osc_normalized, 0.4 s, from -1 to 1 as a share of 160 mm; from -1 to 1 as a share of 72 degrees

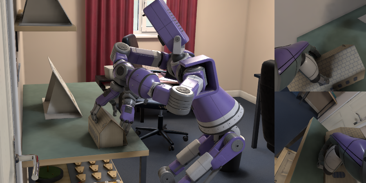R 410 193 823, 25 0 -97, 12 99 3, 0, tips 16 41 106, 19 51 108, 7 45 63, -10 42 54. L 498 219 930, -12 -20 -97, -97 -17 16, 72, tips 15 -7 125, 21 -92 125, 5 -96 125, -13 -98 121. Base. Camera 639 1829 1460, -17 -95 -25, -99 16 3

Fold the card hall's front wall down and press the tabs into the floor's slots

[-0.012, 0.004, 0.000, 0.001, -0.005, 0.005, 0.99, 0.000, 0.000, 0.000, 0.000, 0.000, 0.000, 0.000, 0.000, 0.000, 0.000, 0.000, 0.000, 0.019, 0.002, 0.027, 0.004, -0.021, -0.001, -0.54, 0.001, 0.035, -0.006, 0.008, -0.026, -0.003, -0.005, -0.003, 0.003, 0.001, 0.032, -0.001, 0.000, 0.000, 0.000]
